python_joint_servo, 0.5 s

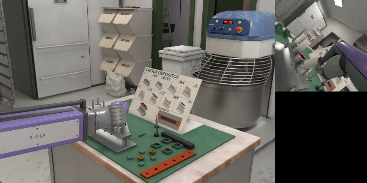R joints 5 85 15 72 -51 -93, 680 113 1069, 49 34 -80, 45 68 57, 0, tips 15 42 122, 17 55 121, 6 35 74, -8 29 64, -17 31 57. Torso joints 712. Base. Camera -36 -784 1550, 65 70 -30, 74 -68 0
arm.servo_j([0.087, 1.485, 0.015, 1.256, -0.895, -1.627])
arm.gripper.move(0.000)
arm.move_thumb(0.015, 0.042, 0.122)
arm.move_index(0.017, 0.055, 0.121)
arm.move_middle(0.006, 0.035, 0.074)
arm.move_ring(-0.008, 0.029, 0.064)
arm.move_little(-0.017, 0.031, 0.057)
torso.move(0.712)
base.move(0.000, 0.000, 0.000)

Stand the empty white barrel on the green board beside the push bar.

arm.servo_j([0.000, 1.645, 0.031, 0.671, -0.990, -1.122])
arm.move_thumb(0.018, 0.059, 0.115)
arm.move_index(0.019, 0.042, 0.116)
arm.move_middle(0.007, 0.033, 0.071)
arm.move_ring(-0.008, 0.029, 0.063)
